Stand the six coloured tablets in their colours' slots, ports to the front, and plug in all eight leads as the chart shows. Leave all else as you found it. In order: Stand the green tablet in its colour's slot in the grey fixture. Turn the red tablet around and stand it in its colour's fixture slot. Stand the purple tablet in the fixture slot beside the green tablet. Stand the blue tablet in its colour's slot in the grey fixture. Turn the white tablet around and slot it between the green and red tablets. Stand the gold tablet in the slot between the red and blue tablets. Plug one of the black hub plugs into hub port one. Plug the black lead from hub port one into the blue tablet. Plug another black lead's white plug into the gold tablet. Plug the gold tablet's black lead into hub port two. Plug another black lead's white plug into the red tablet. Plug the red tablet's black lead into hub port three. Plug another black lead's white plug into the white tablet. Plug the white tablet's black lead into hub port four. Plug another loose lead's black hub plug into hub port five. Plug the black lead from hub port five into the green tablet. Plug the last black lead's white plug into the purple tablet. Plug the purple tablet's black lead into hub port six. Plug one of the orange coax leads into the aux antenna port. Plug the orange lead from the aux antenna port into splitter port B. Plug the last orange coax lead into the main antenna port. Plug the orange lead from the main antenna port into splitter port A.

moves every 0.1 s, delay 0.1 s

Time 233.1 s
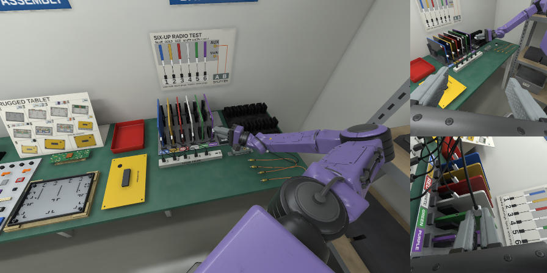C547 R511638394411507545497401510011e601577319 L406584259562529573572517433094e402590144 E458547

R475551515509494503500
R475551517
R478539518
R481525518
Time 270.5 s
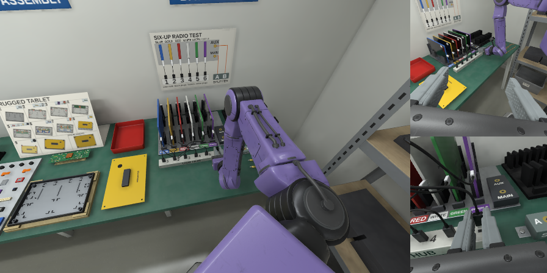C547 R516665387483529594598500518016e527567347 L406585259562529573572517433094e402590144 E458547

R501507499
R500507499
R500507500
R500508500
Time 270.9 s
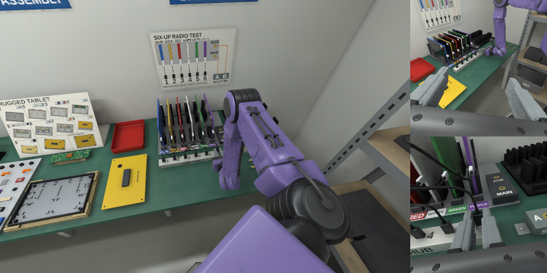C547 R517667386483529594598500518016e527568347 L406585259562529573572517433094e402590144 E458547

R500511500
R500513500
R501501502498500500500
R501496501
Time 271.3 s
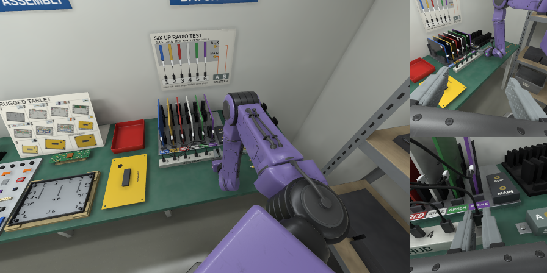C547 R516669387483528595598500518016e527571348 L406585259562529573572517433094e402590144 E458547

hold
R501494500
hold
hold
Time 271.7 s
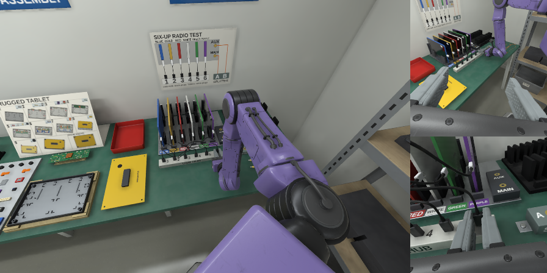C547 R516669386483531594598500518016e526569347 L406584259562529573572517432094e402590143 E458547

hold
R500499499500500500500
hold
hold
hold
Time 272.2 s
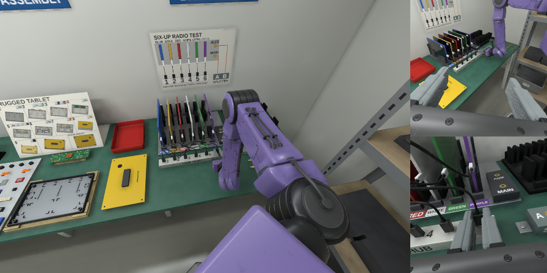C547 R516669386483530594598500518016e526569347 L406585259562529573572517433094e402590143 E458547

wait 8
R500499499500500500515
R500499499500500500511
hold
R500500500
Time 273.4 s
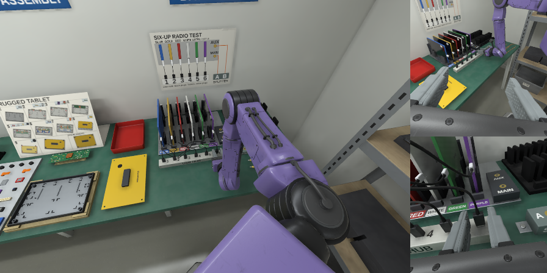C547 R516668386483530594598500518027e526569347 L406585259562529573572517433094e402590144 E458547

hold
hold
hold
R501499500500500500473
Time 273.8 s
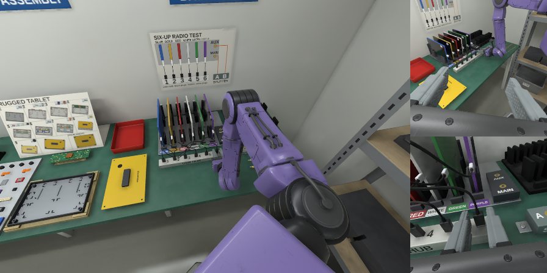C547 R516668386483530594598500518027e526569347 L406585259562529573572517433094e402590144 E458547

R501498500501501500500
hold
hold
hold
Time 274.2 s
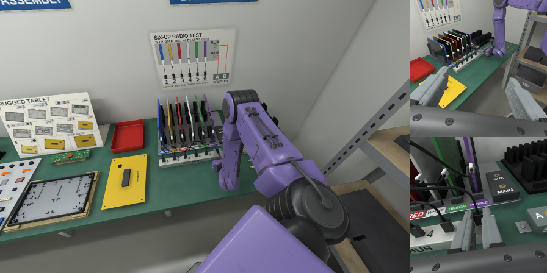C547 R516668386483530594598500517016e526569347 L406585259562529573572517433094e402590143 E458547

R501498501
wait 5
R501499500
R501500500
R500501500
R500502500
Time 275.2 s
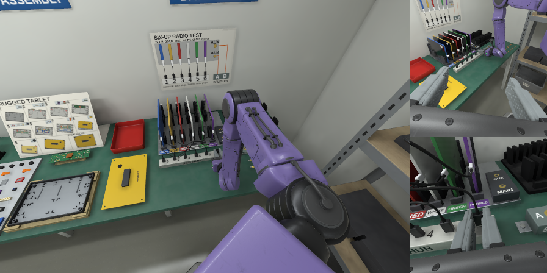C547 R516668386483530594598500517016e526569347 L406585259562529573572517433094e402590144 E458547

R501503500500500500500
hold
R501504500
hold
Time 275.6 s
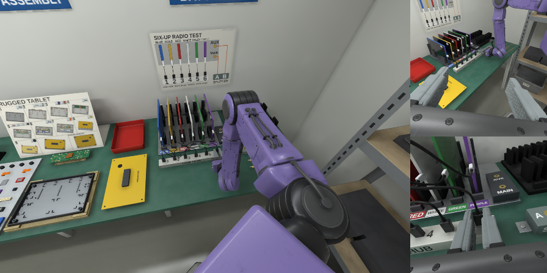C547 R516669387483529594598500517016e526570348 L406585259562529573572517433094e402590144 E458547

hold
hold
hold
R501505501
R501506501
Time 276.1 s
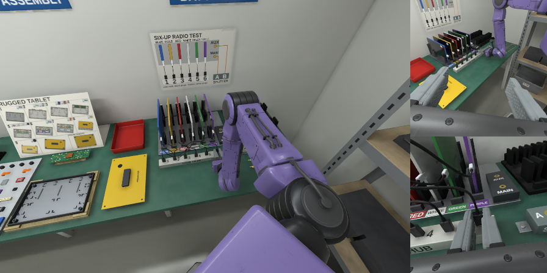C547 R516669387483529594598500518016e526570348 L406585259562529573572517433094e402590144 E458547

R501507501
hold
R501506501
R501506501
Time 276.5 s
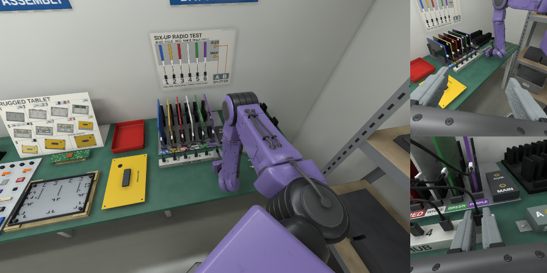C547 R516669387483529594598500518016e526571348 L406585259562529573572517433094e402590144 E458547

hold
hold
hold
R501503501
R501501501498500500514
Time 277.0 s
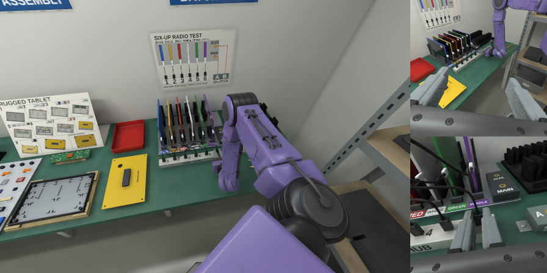C547 R516669387483528595598500518016e526571348 L406585259562529573572517433094e402590145 E458547

R501500501498500500511
hold
R500499500
hold
